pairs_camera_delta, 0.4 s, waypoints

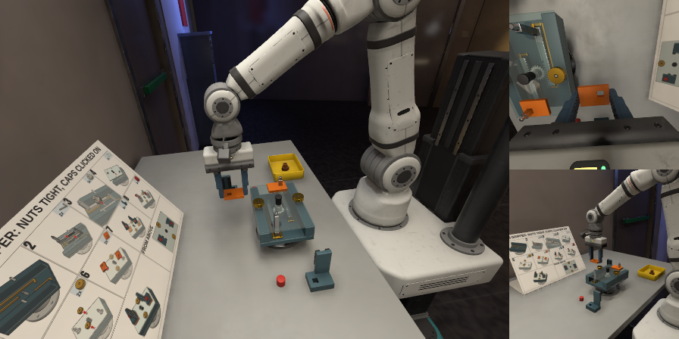R -54 54 604, 6 86 51, -99 12 -9, 49. Base. Camera 474, -6 -86 -51

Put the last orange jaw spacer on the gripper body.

position x=+66 y=-2 z=-63 rotation rx=-0.4 ry=+0.6 rz=-0.3 grip=-10 | base forward=+0 left=+0 turn_left=+0.0
